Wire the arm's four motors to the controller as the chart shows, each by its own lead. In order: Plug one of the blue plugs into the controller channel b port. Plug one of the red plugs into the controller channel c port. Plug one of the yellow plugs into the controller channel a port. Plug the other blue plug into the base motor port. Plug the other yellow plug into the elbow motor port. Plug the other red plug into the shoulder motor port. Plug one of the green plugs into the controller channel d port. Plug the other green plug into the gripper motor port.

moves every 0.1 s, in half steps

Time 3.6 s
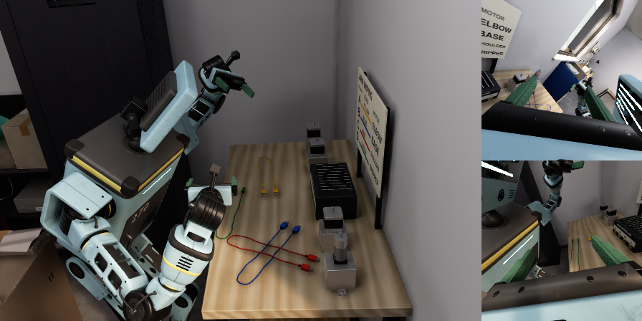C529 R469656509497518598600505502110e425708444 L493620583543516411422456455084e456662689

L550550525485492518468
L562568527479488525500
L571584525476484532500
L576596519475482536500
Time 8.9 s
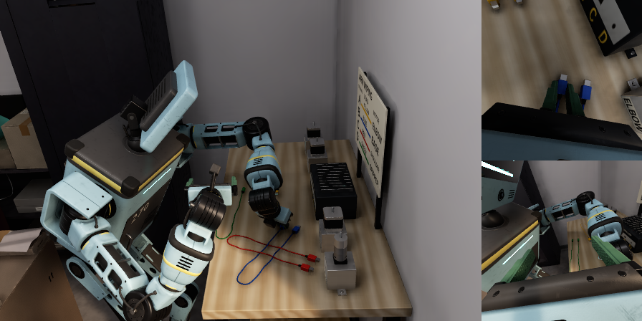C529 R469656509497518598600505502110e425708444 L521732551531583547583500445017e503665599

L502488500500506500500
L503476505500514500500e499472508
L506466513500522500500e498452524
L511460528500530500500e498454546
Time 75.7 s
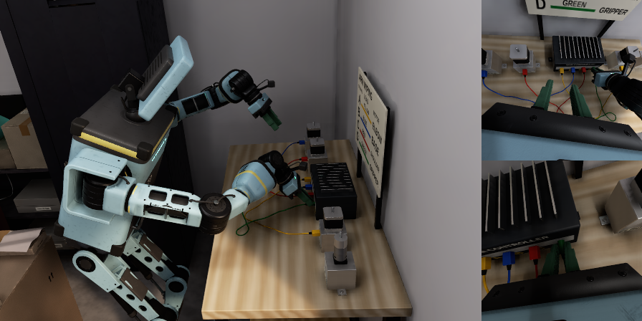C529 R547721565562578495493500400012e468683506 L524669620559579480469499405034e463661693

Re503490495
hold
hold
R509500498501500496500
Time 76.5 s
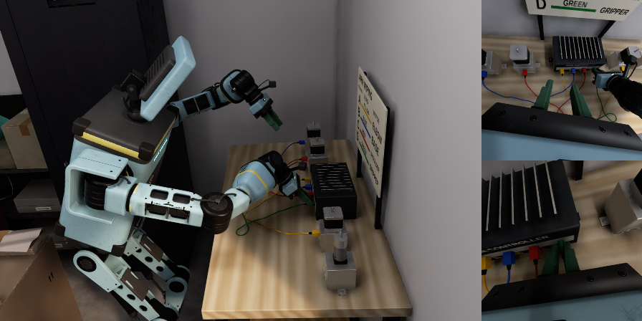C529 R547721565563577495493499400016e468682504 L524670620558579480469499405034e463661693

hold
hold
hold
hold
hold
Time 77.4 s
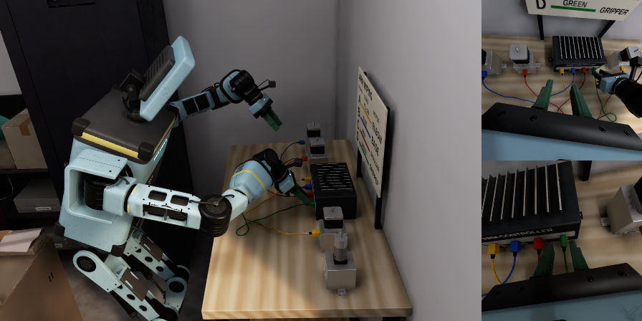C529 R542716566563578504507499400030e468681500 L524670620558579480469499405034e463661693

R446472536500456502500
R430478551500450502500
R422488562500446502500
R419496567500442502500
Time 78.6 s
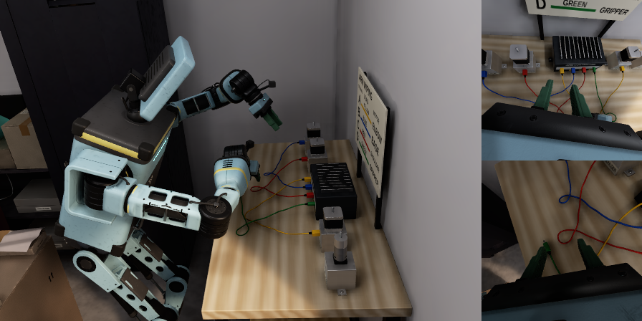C529 R492716608515580558597500475060e468682500 L524670620558579480469499405034e463661693

R443524541500462502500
R458524528500472500500
R474518515500482500500
R486514507500488500500
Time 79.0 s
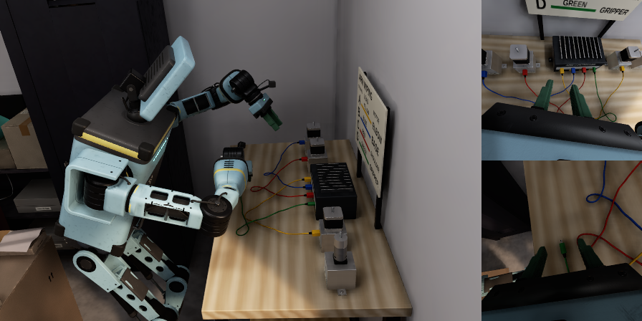C529 R484720613504580560600500494060e467685505 L524670620558579480469499405034e463661693

R493510505
R495506503500498500500
R498502502498498500500
hold
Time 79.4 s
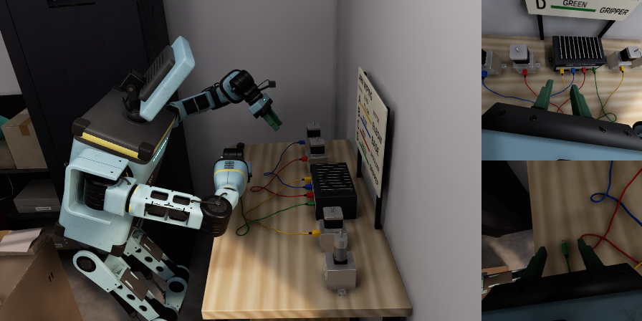C529 R483722614502580559600500497060e467685506 L524670620558579480469499405034e463661693

hold
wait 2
R502512500500500500470
R502524500
R502532500
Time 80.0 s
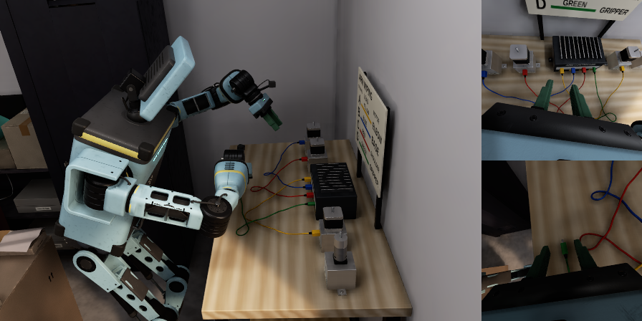C529 R483724614502581559600500497040e467687506 L524670620558579480469499405034e463661693

R502534500502502500500
R502532500
R500524498
R500512500
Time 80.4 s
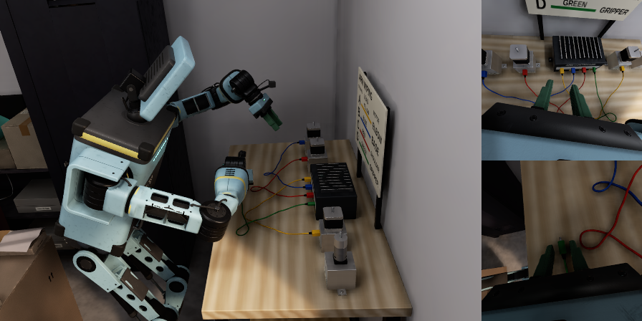C529 R484731614503580560600500496030e465690506 L524670620558579480469499405034e463661693

R500504500
hold
R500500500500500500470
hold
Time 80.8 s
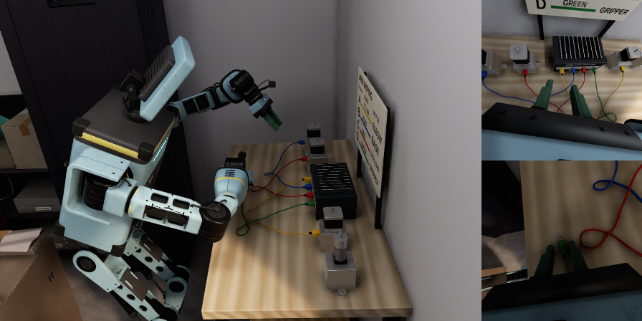C529 R484731614503580560600500496021e465690506 L524670620558579480469499405034e463661693

hold
hold
hold
hold
R503486496500506500500
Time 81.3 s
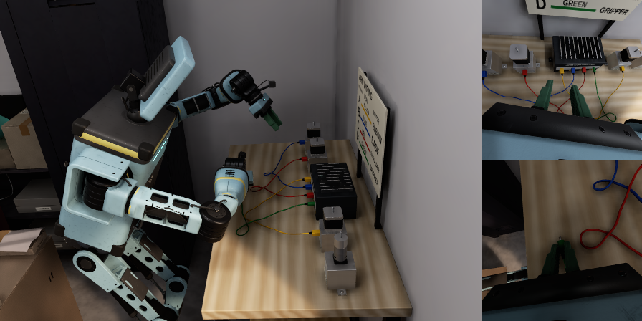C529 R484731614503580560600500495012e465690506 L524670620558579480469499405034e463661693

R506472491500512500500
R514462470500518500500
R523460447498526500500
R533464419500532500500
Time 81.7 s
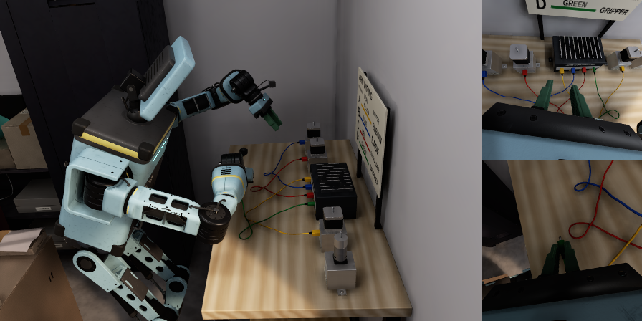C529 R487723605513580558598500479012e466687500 L524670620558579480469499405034e463661693

R541474396500536500500
R546480383500538502500e481484404
R547480381500540502500e474482407
R547482381500540500500e469484412
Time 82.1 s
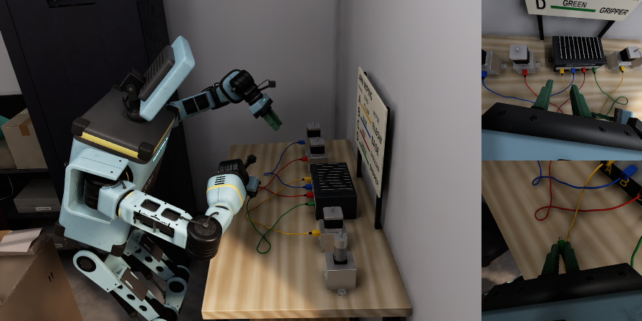C529 R497718580529580552587500451011e461684479 L524669620558579480469499405034e463661693

R549484379500540500500
R549486377498540500500
R547488377498540500500
R545492377500540500500
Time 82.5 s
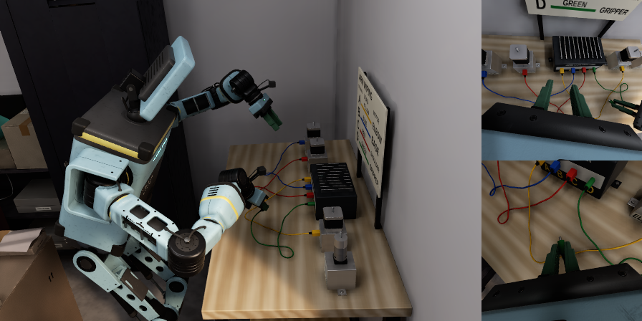C529 R507715552544580541568500427011e452682462 L524670620558579480469499405034e463661693

R548492375500540500500e455484438
R548496375500540500500e458482447
R547498377500540500500e459486453
R545502377498540500500e461490461
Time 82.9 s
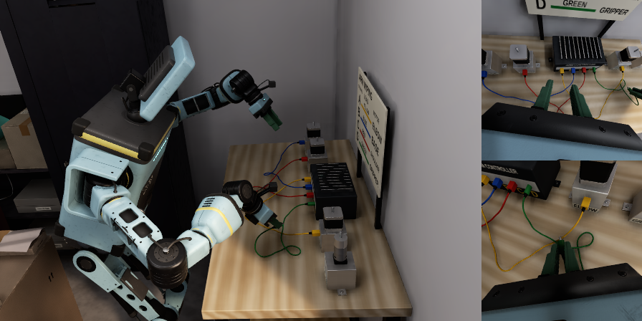C529 R517714525554580526544500410011e442679450 L524670620558579480469499405034e463661693

R546504375498542500500e464490466
R546504373500542500500
R543506376500540500500
R543506386498536500500
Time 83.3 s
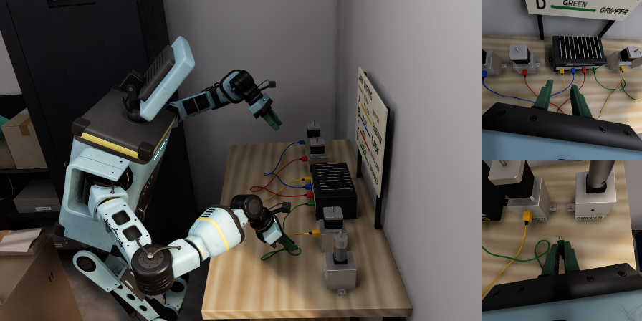C529 R526715497559580509514500401011e435677443 L524670620558579480469499405034e463661693

R542510404498532500500
R540518435500526500500
R538522463500520500500
R528520483498512500500
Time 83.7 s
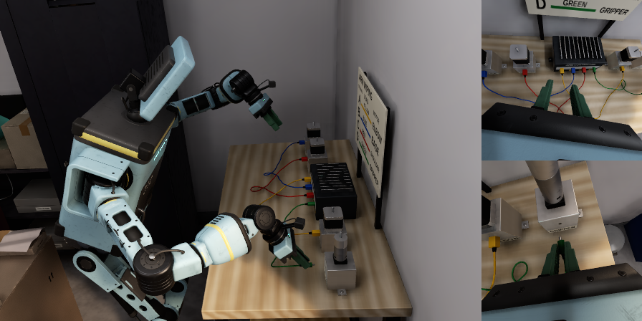C529 R534719484559580498496500400012e435678444 L524670620558579480469499405034e463661693

R517514495498506500500
R510508500
R504504499500502500500
R502502500
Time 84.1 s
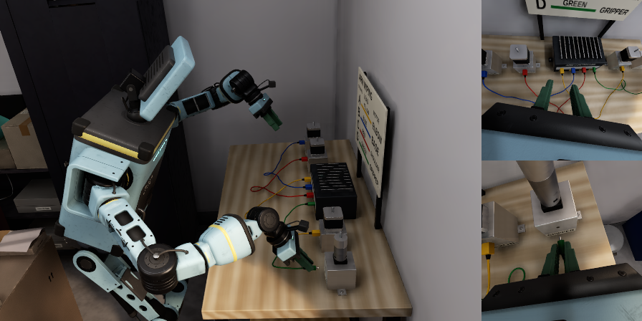C529 R536721484559580496494500400012e437679446 L524670620558579480469499405034e463661693

hold
hold
R500500500
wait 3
R510500500500502500500
R520498500500504502500e520492514
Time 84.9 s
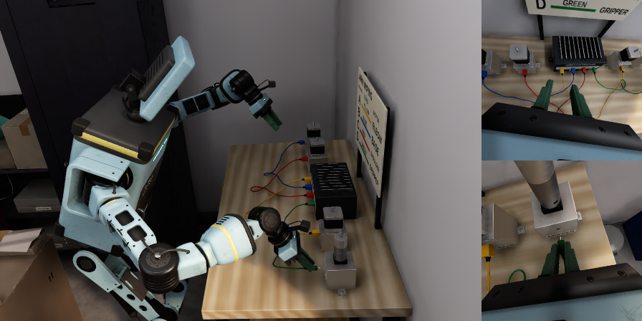C529 R538721484559580496493500400012e438680447 L524670620558579480469499405034e463661693

R525498499500504500500
R521500498
R518502500
R518498500
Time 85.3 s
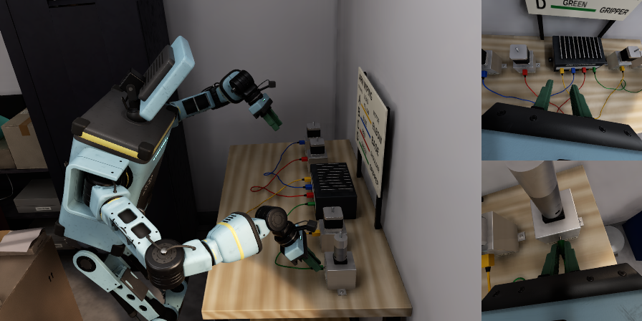C529 R542721484559581495492500400012e441679449 L524670620558579480469499405034e463661693

R519496498500500498500
R523498498
R521498498499502494500
R519498498500500490500
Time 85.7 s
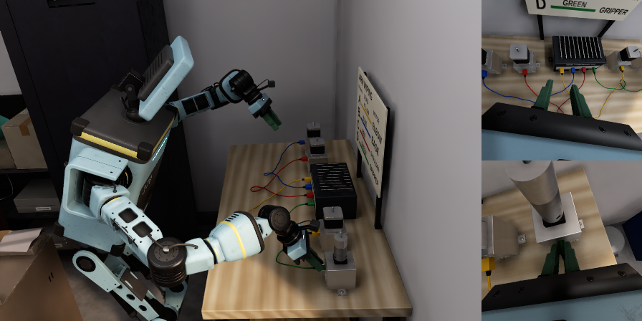C529 R543721484559581495491500400012e443679451 L524669620558579480469499405034e463661693

R513498498500500492500
hold
hold
R506498499500500498500
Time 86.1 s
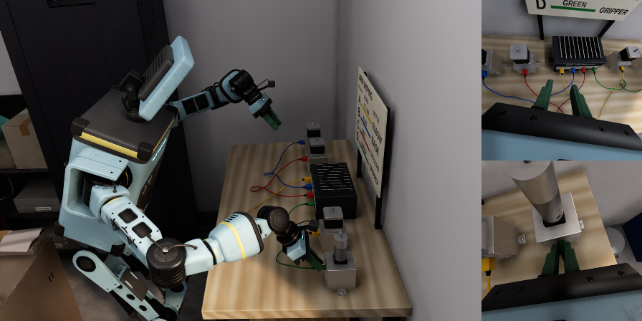C529 R543721484560580495492500400012e442679450 L524669620558579480469499405034e463661693

R498498498500500500500
R496498499
R496498499500500498518
hold
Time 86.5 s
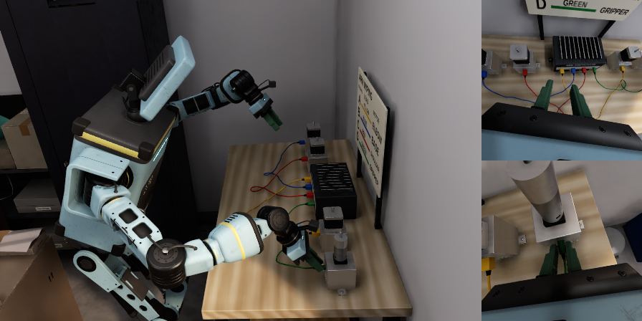C529 R543721483560580495492500400023e442679450 L524670620558579480469499405034e463661693

R496498499
hold
hold
hold
hold
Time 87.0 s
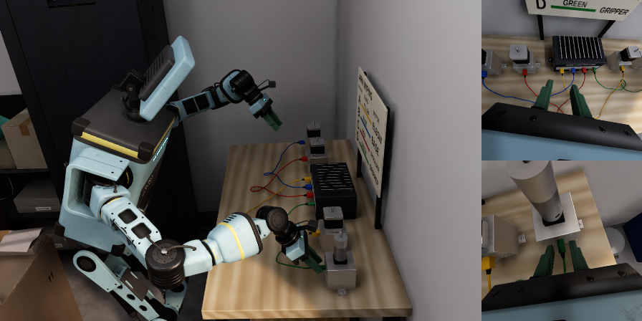C529 R543720483560580495492500400030e441679449 L524670620558579480469499405034e463661693

R491488502
R481476502500498502500
R463462501500496502500
R445454501500492500500
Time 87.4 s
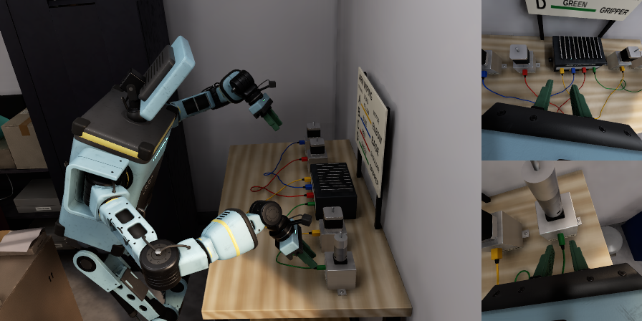C529 R537714484560580496494500400030e439677447 L524670620558579480469499405034e463661693

R420446500500484500500
R400444500500478502500
R387444502499474504500e419460445
R385446501501472504500
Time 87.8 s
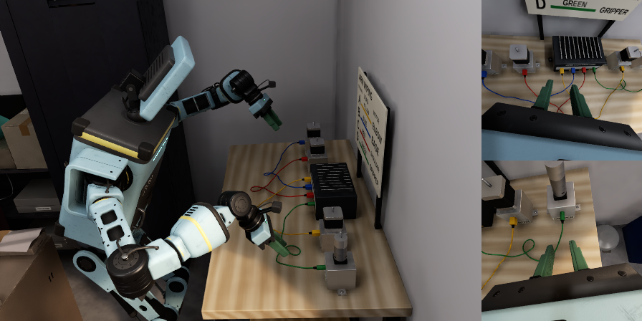C529 R515702484559581506511499401030e424671436 L524670620558579480469499405034e463661693

R385448501501472504500
R392452501499474504500
R408458502500478502500
R426466501502482502500
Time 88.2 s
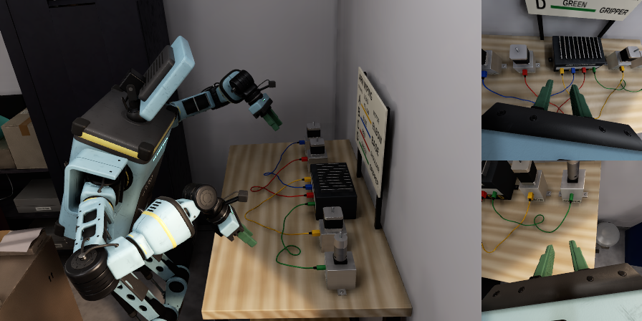C529 R493692485556581516528499404030e406663429 L524670620558579480469499405034e463661693

R449476502502488502500
R467484500502492502500
R485492501
hold
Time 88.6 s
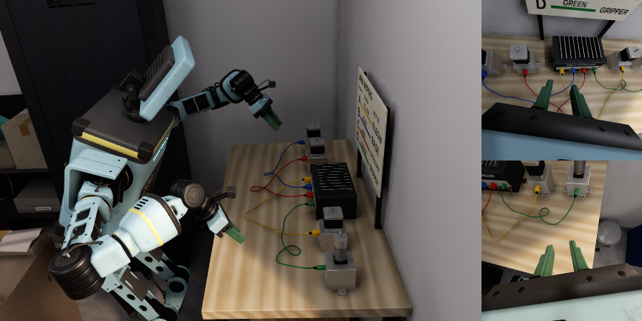C529 R487689485554582519533500405030e398660427 L524670620558579480469499405034e463661693

hold
hold
hold
hold
